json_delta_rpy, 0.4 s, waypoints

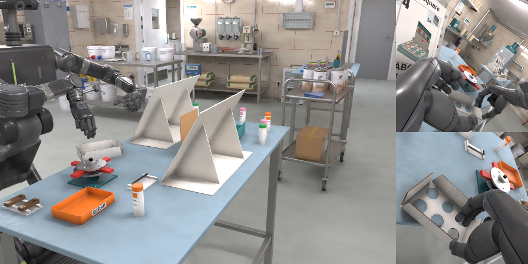R 371 31 945, -1 0 -100, 94 -34 -1, 31, tips 15 24 124, 23 69 125, 6 69 125, -10 40 66, -21 39 60. L 359 244 1032, -17 -97 -17, -97 19 -16, 52, tips 15 -13 124, 21 -80 125, 4 -81 125, -13 -80 122, -27 -82 109. Base. Camera 1470 -910 1380, -49 82 -30, 86 52 -1

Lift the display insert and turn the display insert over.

{"right": {"position": {"x": 11.8, "y": 29.1, "z": 0.9}, "rotation": {"roll": 0.0, "pitch": -0.4, "yaw": -9.6}, "thumb": {"thumb_x": 0.1, "thumb_y": -0.1, "thumb_z": 0.0}, "index": {"index_x": 0.0, "index_y": 0.1, "index_z": 0.0}, "middle": {"middle_x": 0.0, "middle_y": 0.2, "middle_z": 0.1}, "ring": {"ring_x": 0.0, "ring_y": -0.3, "ring_z": 0.0}, "little": {"little_x": 0.0, "little_y": 0.3, "little_z": -0.1}}, "left": {"position": {"x": 0.8, "y": 9.1, "z": 0.3}, "rotation": {"roll": -7.6, "pitch": 10.0, "yaw": 12.3}, "grip": 0.55, "thumb": {"thumb_x": -0.5, "thumb_y": 0.4, "thumb_z": 0.3}, "index": {"index_x": 0.0, "index_y": -0.2, "index_z": 0.0}, "middle": {"middle_x": 0.0, "middle_y": -0.1, "middle_z": -0.8}, "little": {"little_x": 0.1, "little_y": -0.2, "little_z": 0.0}}, "base": {"forward": 0.0, "left": 0.1, "turn_left": 0.0}}
